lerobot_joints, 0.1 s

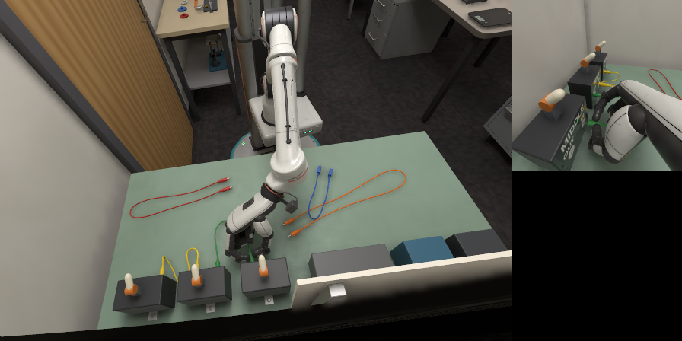R joints 15 22 96 -71 49 123, 725 -307 33, 56 -11 -82, -20 -98 0, 0, tips 23 53 154, 32 78 158, 10 64 90, -14 61 80, -31 59 73. Torso joints 287. Base. Camera 927 -282 748, -56 8 -82, 27 96 -9
{"j1.pos": 15.2, "j2.pos": 21.7, "j3.pos": 95.7, "j4.pos": -70.8, "j5.pos": 49.3, "j6.pos": 123.2, "grip.pos": 0, "thumb_x.pos": 22.7, "thumb_y.pos": 52.6, "thumb_z.pos": 154.0, "index_x.pos": 31.6, "index_y.pos": 78.1, "index_z.pos": 157.8, "middle_x.pos": 9.5, "middle_y.pos": 64.1, "middle_z.pos": 89.7, "ring_x.pos": -14.3, "ring_y.pos": 60.9, "ring_z.pos": 79.8, "little_x.pos": -31.0, "little_y.pos": 59.2, "little_z.pos": 72.6, "t1.pos": 287.1, "forward.pos": 0.0, "left.pos": 0.0, "turn_left.pos": 0.0}

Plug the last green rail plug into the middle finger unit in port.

{"j1.pos": 15.0, "j2.pos": 21.9, "j3.pos": 95.4, "j4.pos": -70.7, "j5.pos": 49.4, "j6.pos": 123.0, "grip.pos": 0, "thumb_x.pos": 27.1, "thumb_y.pos": 69.3, "thumb_z.pos": 145.1, "index_x.pos": 29.9, "index_y.pos": 60.2, "index_z.pos": 147.3, "middle_x.pos": 9.5, "middle_y.pos": 64.0, "middle_z.pos": 88.7, "ring_x.pos": -14.8, "ring_y.pos": 60.8, "ring_z.pos": 78.9, "little_x.pos": -30.3, "little_y.pos": 59.1, "little_z.pos": 72.7, "t1.pos": 287.1, "forward.pos": 0.0, "left.pos": 0.1, "turn_left.pos": 0.0}
